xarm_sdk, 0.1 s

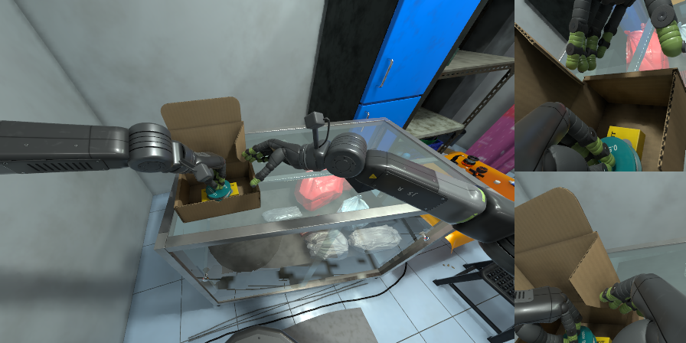R 509 83 127, -30 81 -50, 94 35 0, 96, tips 15 -8 124, 21 102 125, 4 102 125, -12 103 122, -28 102 104. L 496 182 55, 1 0 -100, -91 42 -1, 0, tips 14 -44 123, 21 -50 125, 4 -49 125, -13 -51 121, -27 -53 109. Base. Head 8 32. Camera 184 13 426, 71 12 -69, 14 -99 -3
right.set_servo_cartesian([508.9, 83.4, 126.5, 180.0, -59.9, 110.5])
right.set_gripper_position(846)
right.move_thumb(14.8, -8.2, 124.2)
right.move_index(21.0, 102.4, 125.3)
right.move_middle(3.6, 102.2, 125.4)
right.move_ring(-12.5, 102.9, 121.8)
right.move_little(-27.7, 101.8, 103.6)
left.set_servo_cartesian([496.5, 182.3, 54.7, -179.4, 0.0, -115.0])
left.set_gripper_position(0)
left.move_thumb(13.9, -43.8, 123.4)
left.move_index(21.5, -50.0, 125.2)
left.move_middle(3.6, -49.3, 124.7)
left.move_ring(-12.7, -51.3, 121.4)
left.move_little(-27.2, -52.9, 109.4)
base.move(0.0, 0.0, 0.0)
head.move(8.0, 32.0)

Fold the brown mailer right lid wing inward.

right.set_servo_cartesian([509.2, 66.7, 124.4, 180.1, -59.9, 110.5])
right.set_gripper_position(848)
right.move_thumb(14.7, -8.3, 124.4)
right.move_index(21.5, 102.3, 125.4)
right.move_middle(3.6, 102.4, 125.4)
right.move_ring(-12.4, 102.3, 121.7)
right.move_little(-27.6, 102.1, 104.1)
left.set_servo_cartesian([495.5, 183.0, 49.4, -179.8, 0.2, -115.0])
left.set_gripper_position(2)
left.move_thumb(16.8, -58.3, 117.4)
left.move_index(20.2, -41.3, 121.6)
left.move_middle(4.1, -46.1, 123.1)
left.move_ring(-12.7, -52.1, 121.9)
left.move_little(-27.3, -52.9, 109.4)
base.move(0.0, 0.1, 0.0)
